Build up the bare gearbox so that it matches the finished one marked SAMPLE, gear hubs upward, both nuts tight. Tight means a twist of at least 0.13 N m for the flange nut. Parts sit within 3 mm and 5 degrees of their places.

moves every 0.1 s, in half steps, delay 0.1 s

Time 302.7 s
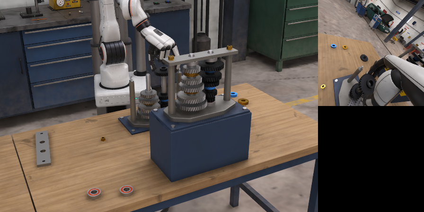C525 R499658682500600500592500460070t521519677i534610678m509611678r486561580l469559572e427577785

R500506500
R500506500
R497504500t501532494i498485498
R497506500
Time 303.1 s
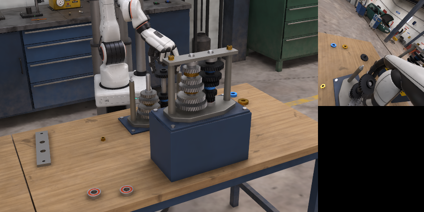C525 R500660682500600500592500460070t521519677i534610678m509611678r486561580l469559572e427577784

R499506501
R499508501
R497506500
R497506500
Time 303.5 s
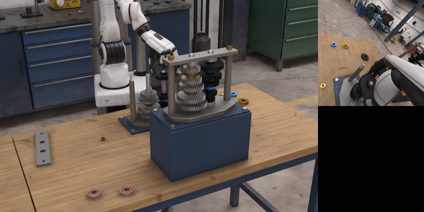C525 R500662682500600500592500460070t521520677i533610678m509611678r486561580l469559572e427577784

R499508501
R499508501
R499506501
R497506500
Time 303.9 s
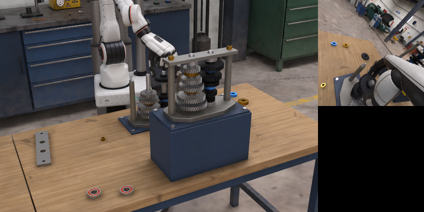C525 R499665682500600500592500460070t521520677i533610678m509611678r486561580l469559572e428577784

R497508500
R500508500
R500506500
R499506501
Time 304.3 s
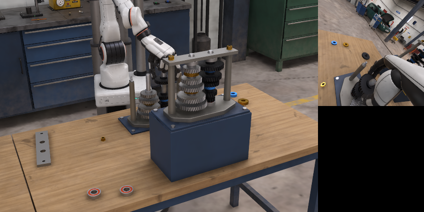C525 R500667682500600500592500460070t521520677i533610678m509611678r486561580l469559572e428577783

R497506500
R497506500
R497506500
R499508501
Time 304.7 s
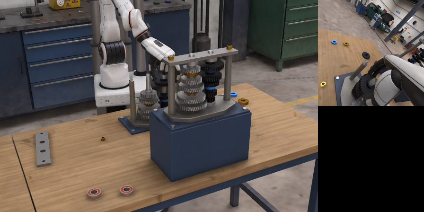C525 R499670682500600500592500460070t521520677i533610678m509611678r486561580l469559572e428577782

R500508500
R500508500
R497508500
R497508500
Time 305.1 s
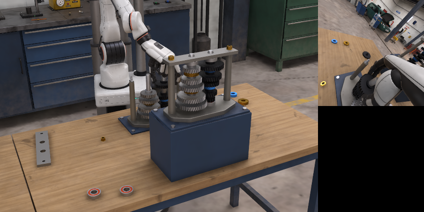C525 R500672682500600500592500460070t521520677i533610678m509611678r486561580l469559572e429577781

R499506501
R499506501
R499506501
R500506500
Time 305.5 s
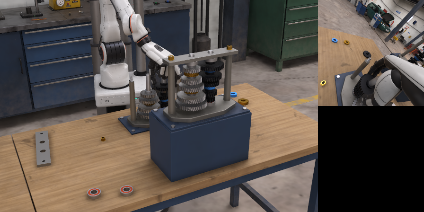C525 R500675682500600500592500460070t521520677i533610678m509611678r486561580l469559572e429577781

R499506499
R497508500
R499508501
R499508501
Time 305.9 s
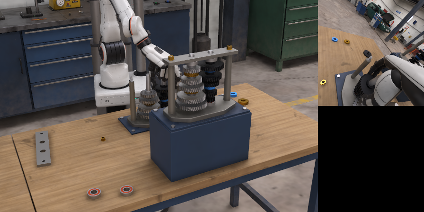C525 R499677682500600500592500460070t521520677i533610678m509611678r486561580l469559572e429576780

R497506500
R497506500
hold
hold
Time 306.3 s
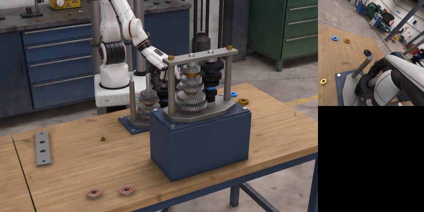C525 R499680682500600500592500460070t520520677i533610678m509611678r486561580l469559572e430576779

hold
R500498500t502522497i499489499m500488497
Rt500507500i500497500m500496500
Rt500499500i500501500m500501500
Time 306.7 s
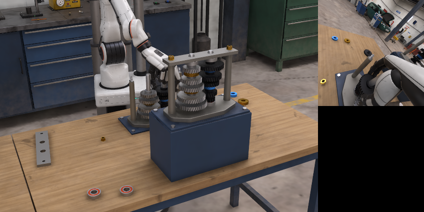C525 R500680682500600500592500460070t521519677i534610678m509611678r486561580l469559572e430576779

Rt500499500i500502500
Rt500499500i500502500m500502500
Rt500499500i500502500m500502500
Rt500496500i500506500m500506500r500499502l500499502
R497500500t500492500i500510500m500510500r500496505l501498505
Rt501494500m500508500r500497509l501496506
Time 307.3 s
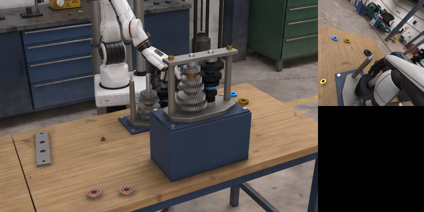C525 R500680682500600500592499460081t521514677i534616678m509617678r486560581l469559573e430576779

Rr500500506l501498507
Rr500500503
Rr500500503l500501504
R499496501l500500503
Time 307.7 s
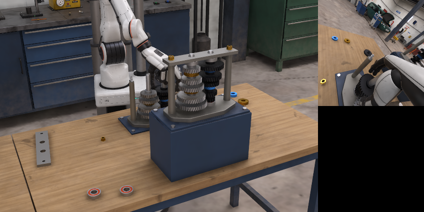C525 R499680682500600500592500460092t521509677i534622678m509623678r486558589l469556581e430576779

R499482501t500501500r500500503
R500464500r500500503
R500444500l501499501
R499432501r500499502
